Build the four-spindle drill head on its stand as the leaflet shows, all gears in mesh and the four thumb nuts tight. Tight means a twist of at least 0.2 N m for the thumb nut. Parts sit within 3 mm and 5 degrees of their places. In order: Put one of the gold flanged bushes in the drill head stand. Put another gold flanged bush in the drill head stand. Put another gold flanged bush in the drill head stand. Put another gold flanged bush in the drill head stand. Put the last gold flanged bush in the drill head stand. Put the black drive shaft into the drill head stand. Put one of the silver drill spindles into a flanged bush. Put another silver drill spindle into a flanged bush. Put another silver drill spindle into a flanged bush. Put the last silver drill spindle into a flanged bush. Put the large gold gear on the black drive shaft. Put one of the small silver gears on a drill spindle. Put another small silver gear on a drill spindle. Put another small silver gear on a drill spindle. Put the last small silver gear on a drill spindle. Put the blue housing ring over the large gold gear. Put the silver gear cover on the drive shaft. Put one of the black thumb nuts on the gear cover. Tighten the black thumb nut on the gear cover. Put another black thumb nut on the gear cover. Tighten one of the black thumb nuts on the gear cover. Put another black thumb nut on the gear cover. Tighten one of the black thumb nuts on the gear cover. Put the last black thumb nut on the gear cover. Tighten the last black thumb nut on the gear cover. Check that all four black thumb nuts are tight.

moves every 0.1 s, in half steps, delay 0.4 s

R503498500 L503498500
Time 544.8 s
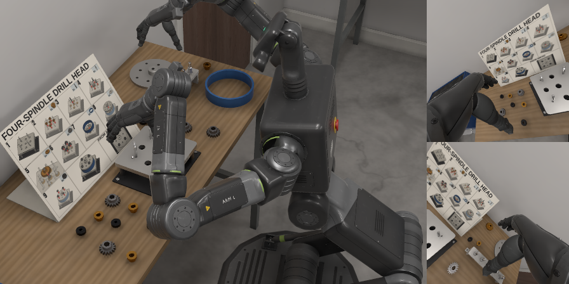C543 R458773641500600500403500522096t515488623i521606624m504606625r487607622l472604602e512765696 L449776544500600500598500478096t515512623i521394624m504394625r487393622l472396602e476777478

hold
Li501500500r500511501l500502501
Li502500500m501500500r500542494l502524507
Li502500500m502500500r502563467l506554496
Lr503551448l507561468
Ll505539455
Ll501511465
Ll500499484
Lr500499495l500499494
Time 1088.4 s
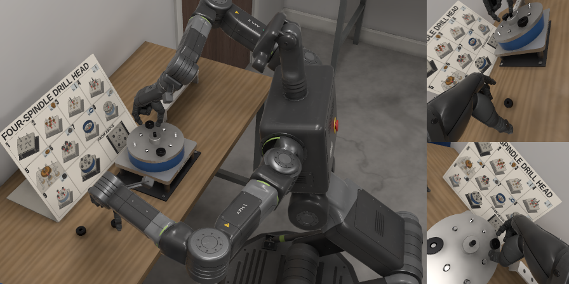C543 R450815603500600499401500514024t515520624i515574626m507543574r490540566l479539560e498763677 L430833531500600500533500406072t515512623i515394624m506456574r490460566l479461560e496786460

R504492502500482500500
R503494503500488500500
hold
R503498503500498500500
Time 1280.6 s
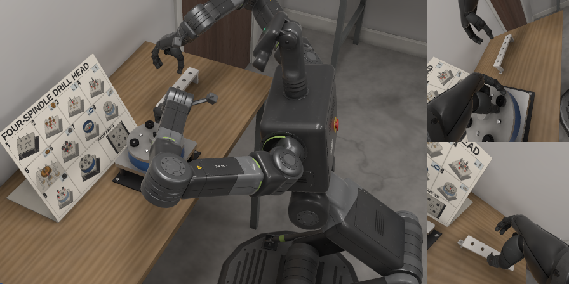C543 R462804655500600499411500546059t515510624i524584625m506584625r490540566l478539560e530767708 L469817595499600500533500406007t499468625i532439626m507455569r490458562l478460556e472761493

Lt502488498i501512498
Lt499488498i502512498
Lt498489498
hold
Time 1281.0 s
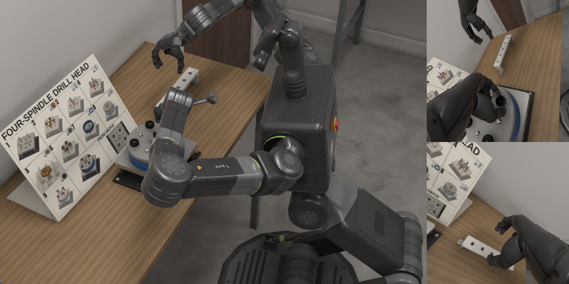C543 R462804655500600499411500546059t515510624i524584625m506584625r490540566l478539560e530767708 L469817595499600500533500406018t515476624i515432625m507455569r490458562l478460556e472761493

Lt498489498
Li502510497
Lt498489497i503511497
Lt497489497i503511497
Lt498488497i503511497
Lt498488497
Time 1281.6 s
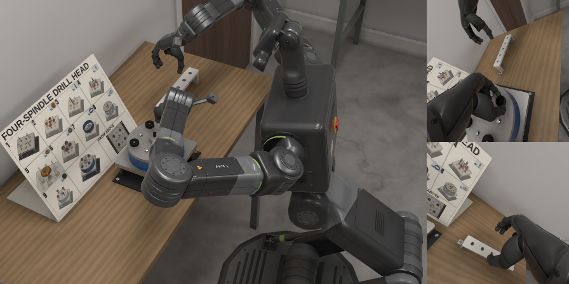C543 R462804655499600499411500546059t515510624i524584625m506584625r490540566l478539560e530767708 L469817595499600500533500406013t515473625i516436625m507455569r490458562l478460556e472761493

Lt498499500i501500500
Lt498501500i501498500
Lt498503500i501496500
Lt499503500
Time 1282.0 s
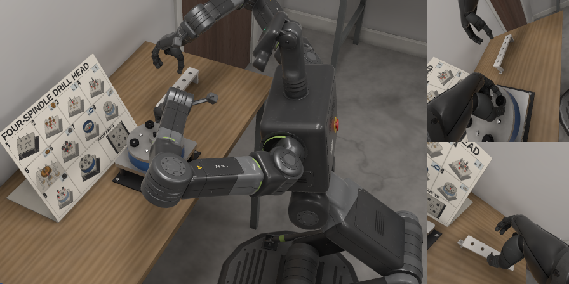C543 R462804655500600499411500546059t515510624i524584625m506584625r490540566l478539560e530767708 L469817595500600500533500406012t512473625i519436626m507455569r490458562l478460556e472761493

Lt502503500i498497500
Lt505502500i495498500
Lt506501500i494499500
Lt505499500i496501500
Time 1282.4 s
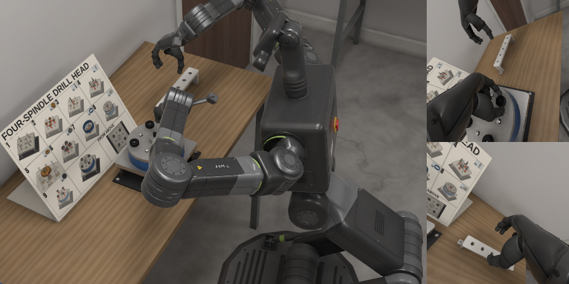C543 R462804655500600499411500546059t515510624i524584625m506584625r490540566l478539560e530767708 L469817595499600500533500406015t510474625i520434626m507455569r490458562l478460556e472761493

Lt503494499i499506499
Lt501489498i501511498
Lt501487498i502513498
Lt498489498
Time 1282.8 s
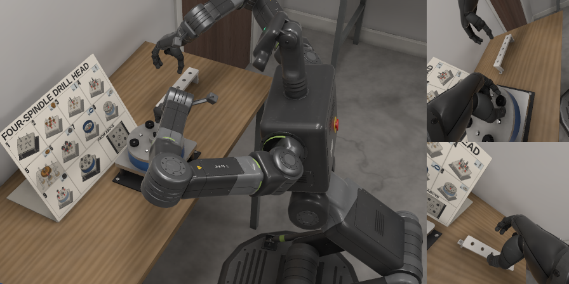C543 R462804655500600499411500546059t515510624i524584625m506584625r490540566l478539560e530767708 L469817595499600500533500406019t514477625i516431626m507455569r490458562l478460556e472761493

Li502510498
hold
Lt498490498
hold
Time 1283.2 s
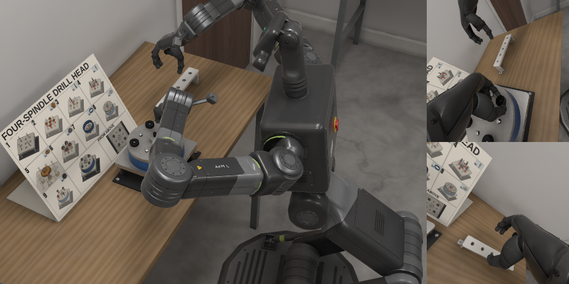C543 R462804655500600499411500546059t515510624i524584625m506584625r490540566l478539560e530767708 L469817595499600500533500406012t517473624i515436626m507455569r490458562l478460556e472761493

hold
Li502510497
hold
hold
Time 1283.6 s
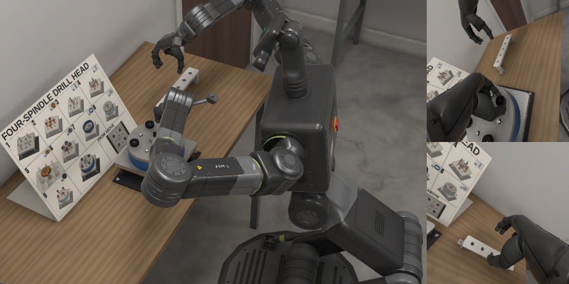C543 R462804655499600499411500546059t515510624i524584625m506584625r490540566l478539560e530767708 L469817595499600500533501406012t515473625i516436626m507455569r490458562l478460556e472761493

Lt501491498i501507498
Lt500498499i500501499
Lt500504500i500495500
Li500495500
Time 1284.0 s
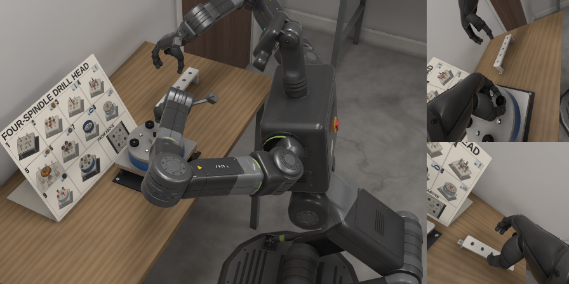C543 R462804655500600499411500546059t515510624i524584625m506584625r490540566l478539560e530767708 L469817595499600500533500406012t514473625i517437626m507455569r490458562l478460556e472761493

hold
Li499498500
Lt501501500
Lt500499500i501500500
